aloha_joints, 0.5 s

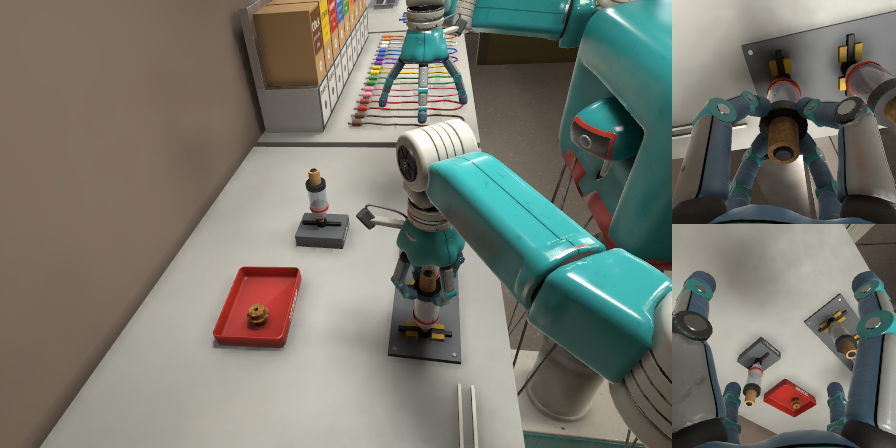R joints 93 29 -50 91 96 -114 -7, 416 -49 256, 0 0 -100, 0 100 0, 126, tips 0 -73 123, 72 0 123, 0 72 123, -72 0 123. L joints 68 71 -56 118 -87 94 3, 404 286 119, 0 0 -100, 52 -85 0, 32, tips 0 23 123, 23 0 122, 0 -23 123, -23 0 123. Torso joints 456. Base. Camera 425 689 564, 19 -76 -63, -98 -16 -10
[1.179, 1.237, -0.981, 2.053, -1.522, 1.637, 0.046, 0.26, 0.000, 0.023, 0.123, 0.023, 0.000, 0.122, 0.000, -0.023, 0.123, -0.023, 0.000, 0.123, 1.620, 0.503, -0.866, 1.588, 1.673, -1.984, -0.123, 1.00, 0.000, -0.073, 0.123, 0.072, 0.000, 0.123, 0.000, 0.072, 0.123, -0.072, 0.000, 0.123, 0.456, 0.000, 0.000, 0.000]

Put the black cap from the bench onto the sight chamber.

[1.173, 1.238, -0.979, 2.056, -1.525, 1.636, -0.089, 0.14, 0.000, 0.008, 0.116, 0.001, 0.002, 0.111, 0.001, 0.000, 0.111, -0.002, 0.003, 0.113, 1.621, 0.502, -0.866, 1.586, 1.673, -1.984, -0.124, 1.00, 0.000, -0.073, 0.123, 0.072, 0.000, 0.123, 0.000, 0.072, 0.123, -0.072, 0.000, 0.123, 0.456, 0.000, 0.000, 0.000]
